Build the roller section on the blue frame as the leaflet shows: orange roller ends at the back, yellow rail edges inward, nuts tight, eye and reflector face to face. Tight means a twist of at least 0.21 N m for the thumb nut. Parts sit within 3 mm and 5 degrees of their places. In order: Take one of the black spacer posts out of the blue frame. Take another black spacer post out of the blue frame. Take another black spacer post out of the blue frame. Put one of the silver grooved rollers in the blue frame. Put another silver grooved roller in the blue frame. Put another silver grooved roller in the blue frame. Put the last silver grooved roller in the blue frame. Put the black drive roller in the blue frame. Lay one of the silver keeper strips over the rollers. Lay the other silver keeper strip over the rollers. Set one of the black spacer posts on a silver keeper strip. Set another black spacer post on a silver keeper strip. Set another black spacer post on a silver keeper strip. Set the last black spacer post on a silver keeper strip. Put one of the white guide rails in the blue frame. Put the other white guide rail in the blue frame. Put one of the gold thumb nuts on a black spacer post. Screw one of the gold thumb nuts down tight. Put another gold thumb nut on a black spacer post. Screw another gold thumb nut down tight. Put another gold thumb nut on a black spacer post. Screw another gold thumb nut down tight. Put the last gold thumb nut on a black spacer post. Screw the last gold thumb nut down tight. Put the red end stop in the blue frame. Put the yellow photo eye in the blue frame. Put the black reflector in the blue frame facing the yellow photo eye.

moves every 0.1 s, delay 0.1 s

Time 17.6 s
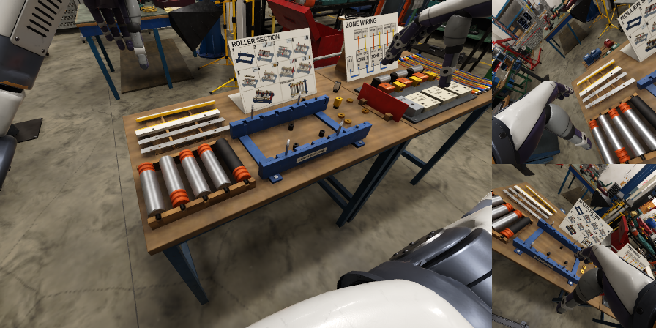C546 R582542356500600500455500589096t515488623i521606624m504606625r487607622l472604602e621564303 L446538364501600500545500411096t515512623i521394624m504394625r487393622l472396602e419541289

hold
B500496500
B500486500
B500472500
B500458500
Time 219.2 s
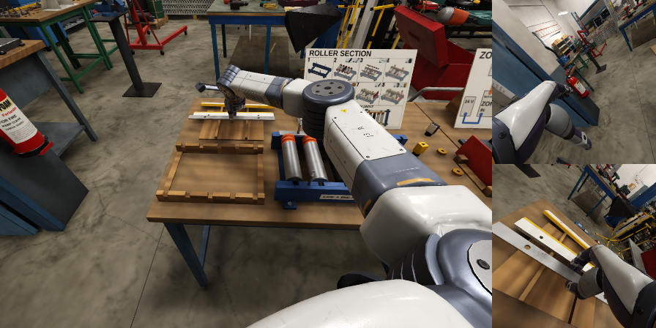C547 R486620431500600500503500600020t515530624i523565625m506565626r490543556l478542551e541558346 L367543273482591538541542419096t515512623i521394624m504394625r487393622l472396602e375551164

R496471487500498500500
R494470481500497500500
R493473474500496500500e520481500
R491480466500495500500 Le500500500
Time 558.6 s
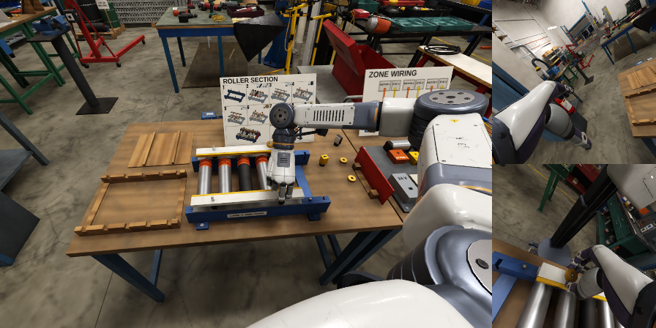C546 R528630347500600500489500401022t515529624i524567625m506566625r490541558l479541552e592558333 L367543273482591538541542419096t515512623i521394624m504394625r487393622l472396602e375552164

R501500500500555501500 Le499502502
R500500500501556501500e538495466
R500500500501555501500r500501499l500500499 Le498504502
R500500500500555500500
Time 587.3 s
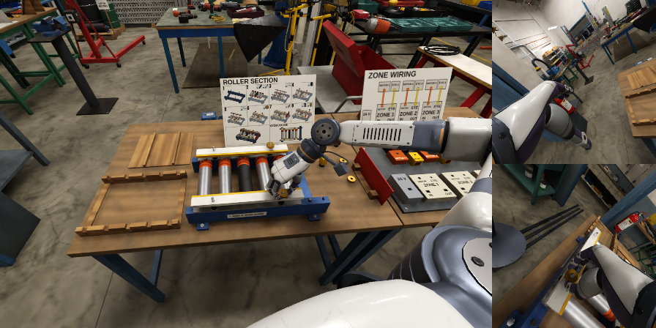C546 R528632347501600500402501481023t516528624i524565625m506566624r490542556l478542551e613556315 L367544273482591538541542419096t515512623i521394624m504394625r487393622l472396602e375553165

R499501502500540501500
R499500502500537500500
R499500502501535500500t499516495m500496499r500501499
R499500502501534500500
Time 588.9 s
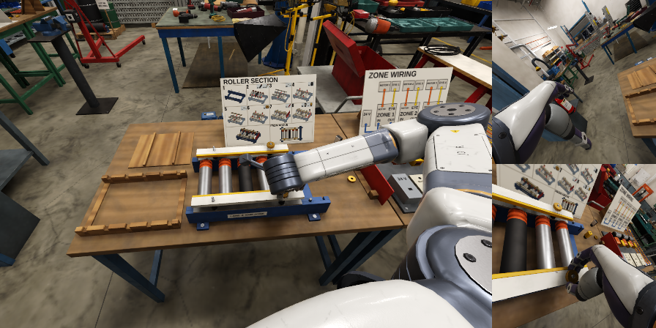C546 R528631347498600500559501581022t513528624i524564625m506567625r490543556l478542551e596562331 L367543273482591538541542419096t515512623i521394624m504394625r487393622l472396602e375552165

R501500501499529498500
R501500501499519498500
Rt505516496m500495498
R500500501500503499500
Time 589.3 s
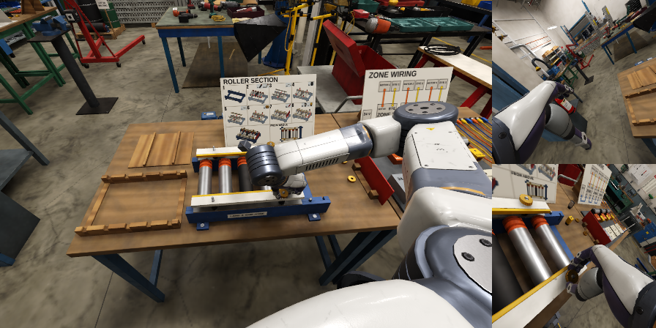C546 R528632347499600500584500555022t513528624i524564625m506567625r490543556l478542551e587565336 L367544273482591538541542419096t515512623i521394624m504394625r487393622l472396602e375553164

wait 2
Rt504513497i499494499m500496499
Rt501505499i499498500m500498500
Rt500499500i500501500m500501500
Rt500497500i500503500m500503500
Rt500496500i500505500m500505500
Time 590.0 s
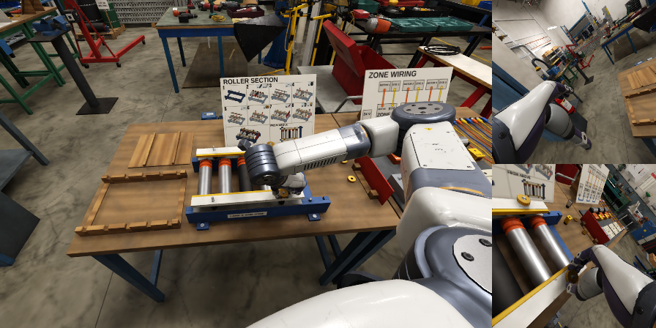C546 R528631347500600501584500554024t513527624i524565626m506567625r490543556l478542551e586565336 L367544273482591538541542419096t515512623i521394624m504394625r487393622l472396602e375553165

Rt501494500i500508500m500507500r500499502l501498502
Rt502495500m500504500r500498506l500498505
Rr500499505l500499504
R501500500500499500500r500499503l500499503
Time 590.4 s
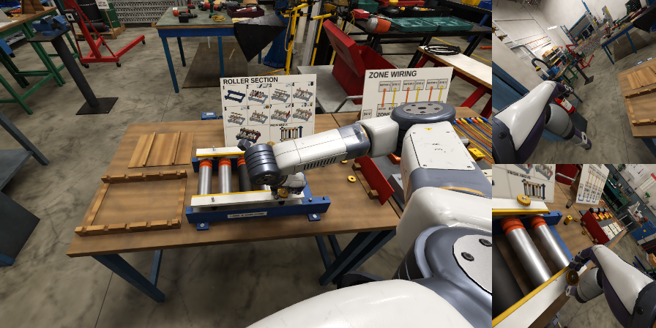C547 R528632347500600500584500554037t514521624i524572625m506574625r490542558l479540553e586565336 L367544273482591538541542419096t515512623i521394624m504394625r487393622l472396602e375553164

R501500500500492500500r500498503l500500502
R501500500500483500500r500498504
R500500499500472500500r500499503l500500502
R500500499500463500500r500500502
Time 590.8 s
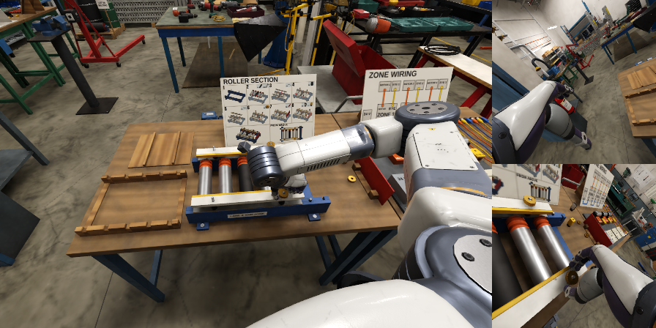C547 R528632347500600500578500563039t515520624i524574625m506574625r490539563l478540557e588564335 L367544273482591538541542419096t515512623i521394624m504394625r487393622l472396602e375553164

R500500499500454500500r500501501l501500502
R501500500500447500500r500501501
R501500500500443500500r500501501
R501500500500442501500l500500501
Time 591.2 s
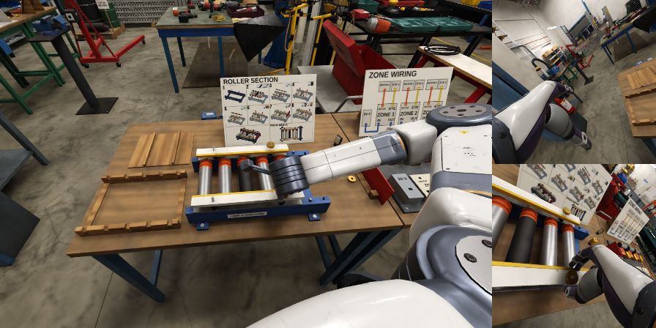C546 R528632347500600500538500592039t515520624i524574625m506574625r490540565l479539558e601561327 L367544273482591538541542419096t515512623i521394624m504394625r487393622l472396602e375553164

R501499499500445501500
R501500500500448501500
R500500501500454501500
R500500502500460501500
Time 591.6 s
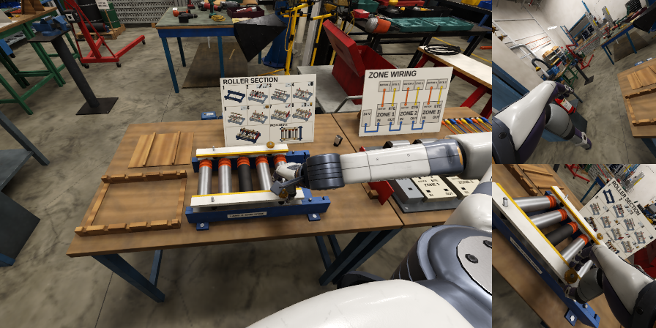C546 R528632347501600499455501589039t515520624i524574625m506574625r490540566l479539559e617557310 L367544273482591538541542419096t515512623i521394624m504394625r487393622l472396602e375553164

R500500501500464501500
R500500501500466501500i499500500
R500500501500466501500
R500499501500467501500
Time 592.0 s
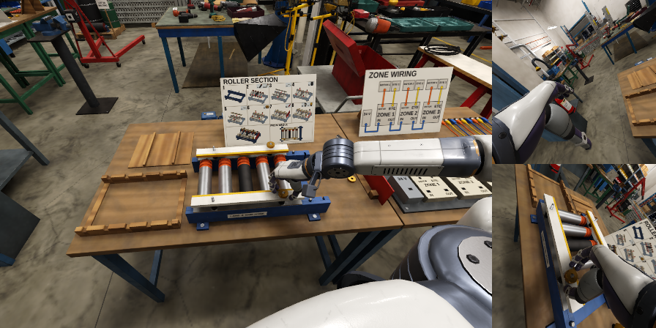C546 R528632347501600500417501555039t515520624i524574625m506574625r490540566l479539560e620555305 L367544273482591538541542419096t515512623i521394624m504394625r487393622l472396602e375553164

R499499501500467501500
R499500500500464500500
R499500500500459500500i501500500e486499521
R499500500500455500500 Le500500500
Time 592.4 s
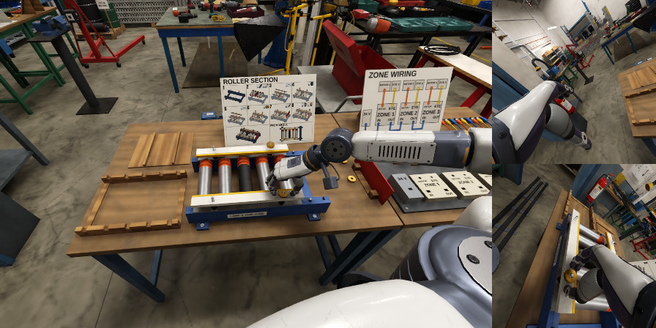C546 R528632347500600500401500513039t515520624i523574625m506574625r490540566l479539560e618556308 L367544273482591538541542419096t515512623i521394624m504394625r487393622l472396602e375553164

R499500500500449500500e475500532
R499501500499445500500
R499499501499442500500
R499501500500443500500e461501536
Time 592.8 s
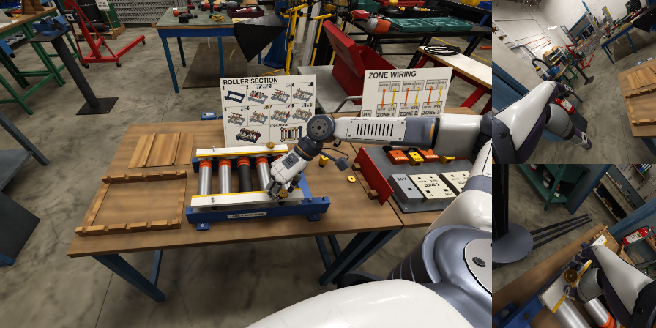C546 R528632347500600501415500448039t515520624i524574625m506574625r490540566l479539560e609557319 L367544273482591538541542419096t515512623i521394624m504394625r487393622l472396602e375553164

R500500500500448500500
R500499501500456499500
R501500500500467499500
R501501500501476499500
